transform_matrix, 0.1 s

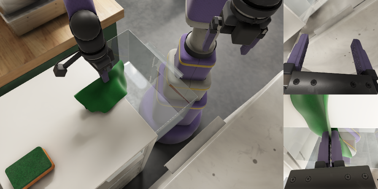R 259 -324 938, 13 14 -98, -69 -70 -19, 2. L 273 -52 1135, 0 0 -100, 0 100 0, 68. Camera 559 -212 1464, -44 0 -90, -9 100 5
right matrix: 0.712 -0.690 0.132 0.259 -0.702 -0.698 0.137 -0.324 -0.003 -0.190 -0.982 0.938; gripper: 0.002
left matrix: -1.000 -0.002 -0.002 0.273 -0.002 1.000 0.002 -0.052 0.002 0.002 -1.000 1.135; gripper: 0.068

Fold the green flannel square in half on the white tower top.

right matrix: 0.712 -0.673 0.200 0.248 -0.702 -0.679 0.213 -0.340 -0.008 -0.292 -0.956 0.920; gripper: 0.000
left matrix: -1.000 -0.002 -0.001 0.273 -0.002 1.000 0.001 -0.052 0.001 0.001 -1.000 1.135
